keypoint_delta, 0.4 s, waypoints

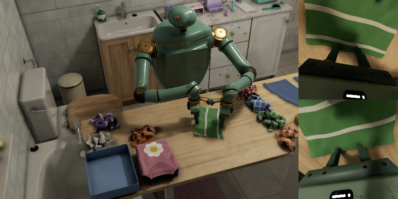R 196 1220 1359, 13 99 -2, -17 0 -98, 52. L 329 1218 1326, -14 99 3, 18 0 98, 52. Base. Camera 1243, -4 62 79, 100 7 0

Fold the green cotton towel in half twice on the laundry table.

R500510500 L502510500500500500500500500 B500500500
